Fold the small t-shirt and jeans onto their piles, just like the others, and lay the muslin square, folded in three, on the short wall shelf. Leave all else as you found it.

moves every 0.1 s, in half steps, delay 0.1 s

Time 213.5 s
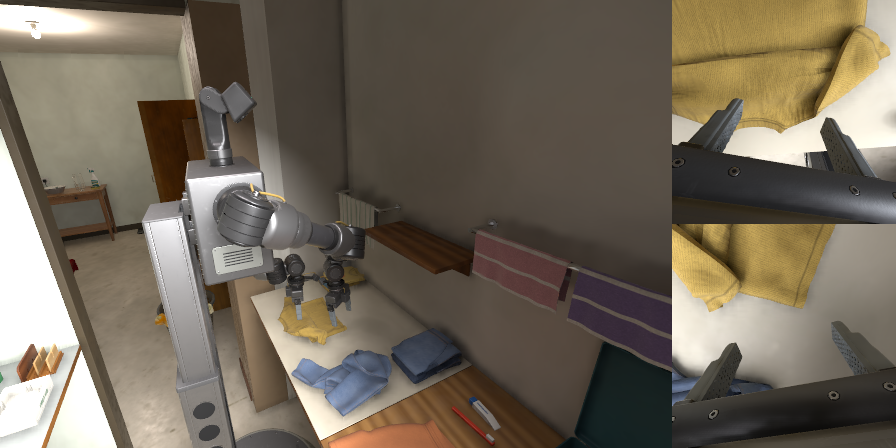C520 R495702534511599501552493585098e504601484 L450702545500600500515500401085e376649554

R502500501
hold
hold
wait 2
B501500504
R500500500500500500503 B503500517
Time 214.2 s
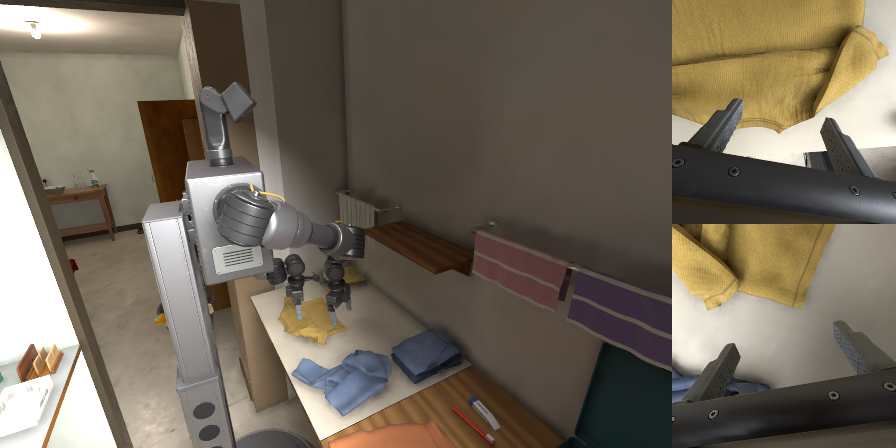C520 R495702534511599501551493586102e504601484 L450702545500600499515499401085e375649554

B507500535
R498500504 B510500551
R497500505500500500494 L498502504500498500500 B512501559
B513501564
B513501562
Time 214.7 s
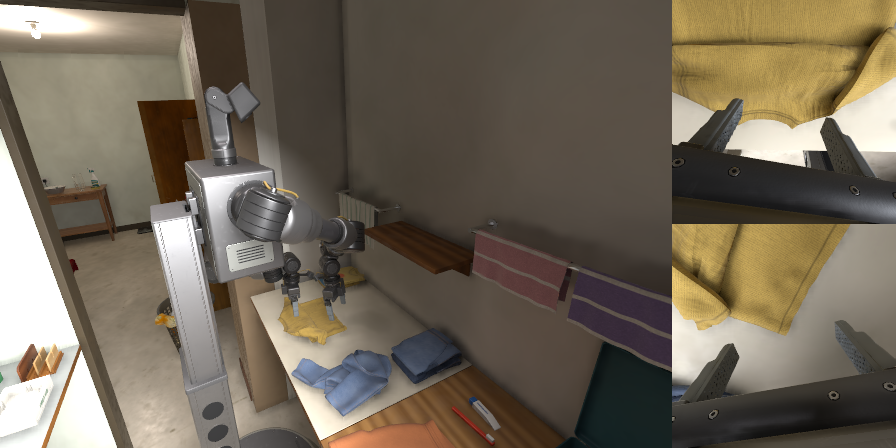C520 R488702550510599503537493593105e504601504 L442702553500600500532500405085e366649549

B511501554
B507500541
B503500523
R502500496
L502498496
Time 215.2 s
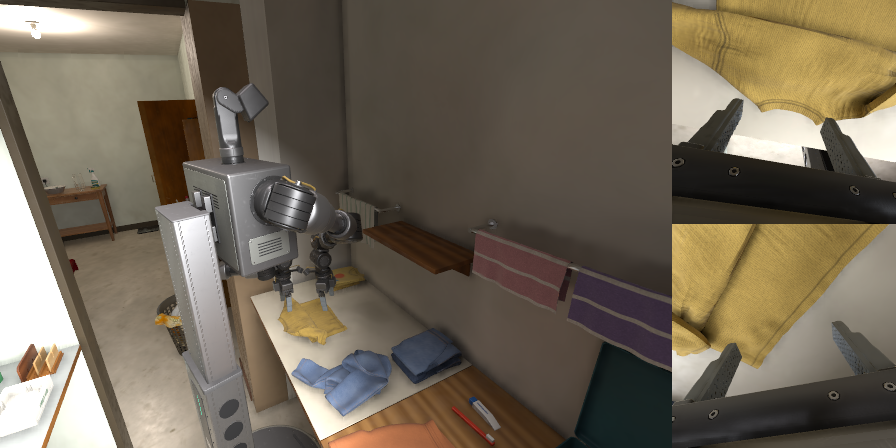C520 R480702563510599504523493597099e503601517 L434702559500600499545499411085e360649545

hold
hold
L499500502500502500500
hold
hold
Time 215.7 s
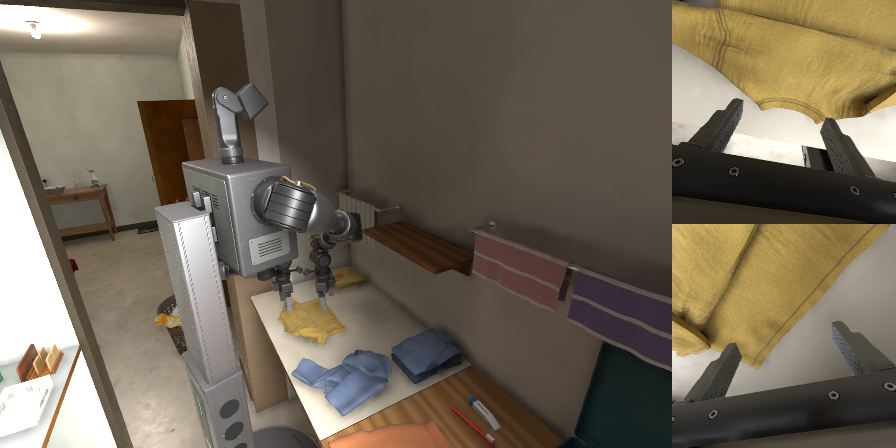C520 R480702562510599505523493597099e503601517 L434702559500600500544500410085e360649545

hold
hold
hold
R500502500
R500510500e500510500 L500510500e500510500
